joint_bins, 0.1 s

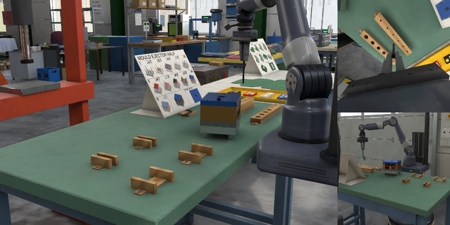R joints 47 36 59 0 85 -111, 415 -386 1098, 0 -1 -100, 90 -44 0, 12. Torso joints 513. Base. Camera -176 1190 1252, 52 -82 -23, -85 -53 -1

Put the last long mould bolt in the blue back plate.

122 117 140 128 125 111 0 128 128 128 128
